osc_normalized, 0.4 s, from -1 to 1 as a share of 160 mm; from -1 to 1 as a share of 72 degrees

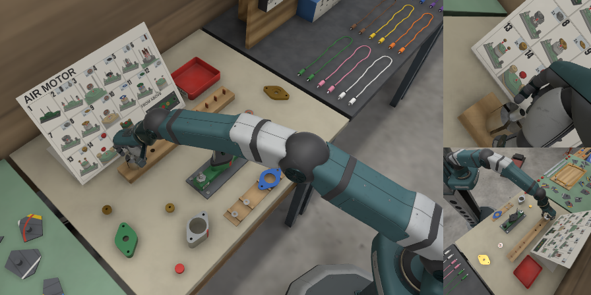R 752 -371 63, 1 -1 -100, 87 -49 2, 35, tips 15 12 124, 15 81 126, 6 43 74. Base. Camera 514 238 964, -2 -58 -82, -100 3 0

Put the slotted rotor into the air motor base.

[-0.005, 0.000, -0.014, 0.000, 0.000, 0.000, 0.36, 0.007, 0.032, 0.000, 0.001, -0.034, 0.001, 0.000, 0.000, 0.000, 0.000, 0.000, 0.000]
